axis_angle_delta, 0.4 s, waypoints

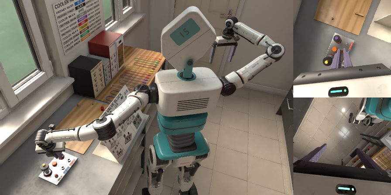R 330 -345 417, 0 0 -100, 0 100 0, 128. L -43 723 119, 28 -2 -96, -5 -100 0, 11. Base. Camera -815 407 1156, 74 -16 -65, -19 -98 3

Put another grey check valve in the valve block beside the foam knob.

right position: 0.0 0.1 0.1
left position: -2.0 -0.3 -5.1; rotation: 0.00 0.13 -0.99 2.6; gripper: 0.0
base: -0.1 0.0 0.0
